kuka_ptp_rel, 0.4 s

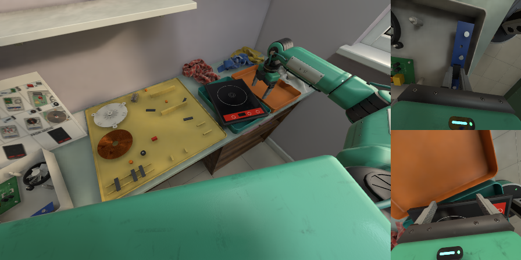R joints 68 61 -65 86 -101 94 108, 619 -469 885, 0 0 -100, -100 -7 0, 100. L joints 72 126 -94 135 -93 73 -49, 191 539 867, -7 -4 -100, -84 -53 8, 17. Torso joints 580. Base. Camera 122 -14 1359, 54 -11 -83, -20 -98 0

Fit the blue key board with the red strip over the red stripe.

L: PTP_REL {A1 -0.26, A2 -0.37, A3 -0.97, A4 -0.41, A5 -0.68, A6 -0.92, A7 0.49}
L: GRIP(0.0)
